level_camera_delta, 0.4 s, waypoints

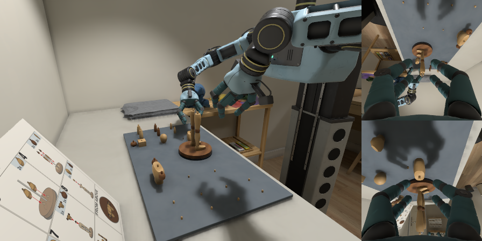R 41 290 815, 6 80 -60, 100 -1 9, 42, tips 19 -29 131, 19 29 131, -19 30 131, -19 -29 131. L 124 151 520, -23 83 51, -92 -1 -40, 34, tips 19 25 131, 19 -26 132, -19 -25 131, -19 25 131. Base. Camera 1165, -1 34 94, 100 2 0

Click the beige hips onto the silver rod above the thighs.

R498516480502499501501i500500500m500500500r500499500 L553510386514497506501i500500500m500500500r500499500 B500500500
